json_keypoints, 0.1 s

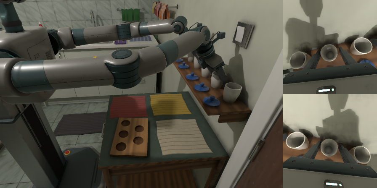R 946 -93 1084, 59 5 -81, 9 -100 0, 78. L 943 140 1086, 58 -5 -81, -9 -100 0, 78. Base. Camera 525 -715 1437, 6 84 -54, 100 -8 -2
{"right": {"points": [875.3, -99.0, 1180.4, 941.9, -43.8, 1083.9, 950.3, -141.5, 1083.7]}, "left": {"points": [873.2, 146.3, 1183.0, 938.8, 91.1, 1085.8, 947.4, 188.9, 1085.6]}, "base": [0.0, 0.0, 0.000]}

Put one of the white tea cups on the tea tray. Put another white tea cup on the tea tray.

{"right": {"points": [875.2, -99.1, 1180.8, 941.9, -43.9, 1084.4, 950.3, -141.6, 1084.1]}, "left": {"points": [872.8, 146.3, 1183.3, 938.7, 90.7, 1086.5, 947.2, 188.5, 1085.9]}}
